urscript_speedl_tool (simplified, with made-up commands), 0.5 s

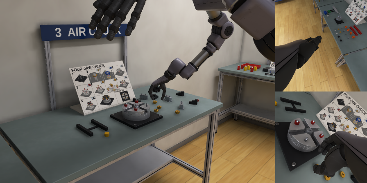R 120 450 1317, 0 100 -1, -97 0 26, 38, tips 15 20 124, 23 74 125, 5 73 125, -11 40 66, -27 38 59. L -19 8 561, -6 87 50, 64 -35 69, 29, tips 55 -104 74, 30 -143 97, 5 -154 102, -20 -144 98, -44 -120 88. Base. Camera 1410, 0 30 95, 100 -1 0

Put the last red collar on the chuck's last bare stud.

right: speedl(in_tool([-0.180, -0.120, 0.023, -0.01, -0.01, 1.08]), a=5)
right: rq_move(153)
right: set_thumb([0.000, 0.000, 0.000])
right: set_index([0.000, 0.000, 0.000])
right: set_middle([0.000, 0.000, 0.000])
right: set_ring([0.000, 0.000, 0.000])
right: set_little([0.000, 0.000, 0.000])
left: speedl(in_tool([0.000, 0.000, 0.000, 0.00, 0.00, 0.00]), a=5)
left: rq_move(178)
left: set_thumb([0.000, 0.000, 0.000])
left: set_index([0.000, 0.000, 0.000])
left: set_middle([0.000, 0.000, 0.000])
left: set_ring([0.000, 0.000, 0.000])
left: set_little([0.000, 0.000, 0.000])
set_base([0.000, 0.000, 0.000])
